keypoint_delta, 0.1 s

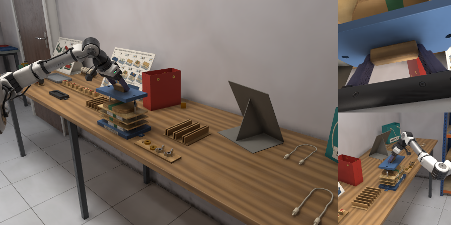R -220 348 1204, 40 83 39, -71 1 71, 80. Base. Camera 550, 0 37 93, 100 1 0

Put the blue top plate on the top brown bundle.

R500504502494499507508499493
